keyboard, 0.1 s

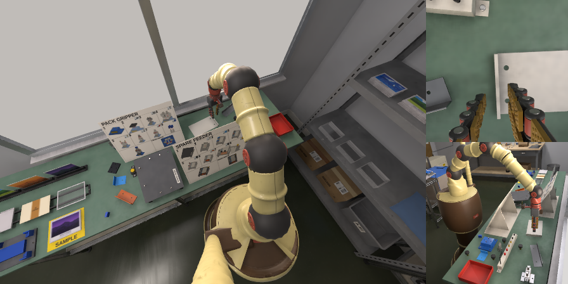R 12 870 699, 0 100 0, -85 0 -52, 30. Base. Camera 953, 0 88 47, 100 0 0

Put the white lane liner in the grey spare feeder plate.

> f10
